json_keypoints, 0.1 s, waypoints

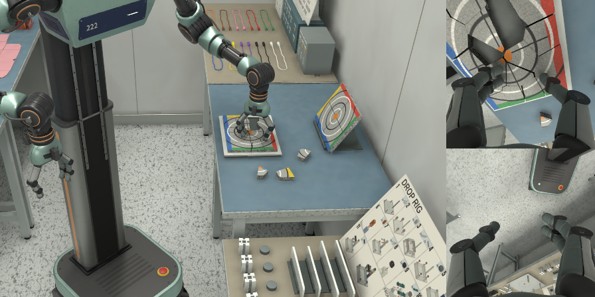R 235 -321 164, 0 2 -100, -19 98 2, 70, tips 0 -44 146, 12 43 147, -12 43 147. L 340 393 42, -2 -1 -100, 92 39 -2, 60, tips 0 40 145, 12 -36 146, -12 -37 147. Base. Camera 1314 -834 1111, -54 60 -59, 72 69 4
{"right": {"points": [235.5, -323.2, 284.4, 244.0, -364.8, 163.5, 226.9, -276.3, 165.4], "thumb": [0.0, -44.5, 145.7], "index": [11.5, 42.8, 146.7], "middle": [-11.5, 42.8, 146.7]}, "left": {"points": [342.0, 394.2, 161.5, 377.0, 408.6, 40.8, 303.4, 377.4, 42.2], "thumb": [0.0, 40.5, 145.1], "index": [11.5, -36.4, 146.3], "middle": [-11.5, -36.7, 146.6]}, "base": [0.0, 0.0, 0.000]}

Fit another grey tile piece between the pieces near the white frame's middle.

{"right": {"points": [236.2, -323.7, 284.2, 244.9, -366.0, 163.3, 227.6, -276.3, 165.1], "thumb": [0.0, -44.3, 145.7], "index": [11.5, 43.2, 146.7], "middle": [-11.5, 43.2, 146.7]}, "left": {"points": [341.9, 394.3, 169.4, 377.3, 409.4, 48.8, 303.0, 376.6, 50.2], "thumb": [0.0, 40.0, 145.6], "index": [11.5, -36.8, 146.3], "middle": [-11.5, -37.1, 146.7]}, "base": [-0.4, 0.5, 0.000]}
